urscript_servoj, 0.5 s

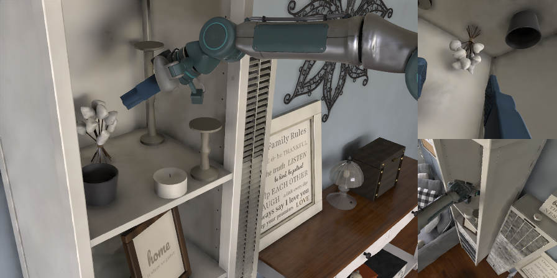R joints 27 21 77 23 31 -24, 728 -302 1612, 79 -18 -59, 27 96 7, 86. Torso joints 480. Camera 536 571 1960, 2 -90 -44, -100 -4 3
servoj([0.4741, 0.3672, 1.3376, 0.4029, 0.5396, -0.4112])
rq_move(11)
set_torso([0.480])

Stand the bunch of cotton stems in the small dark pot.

servoj([0.4749, 0.5806, 1.1175, 0.4938, 0.4161, -0.4859])
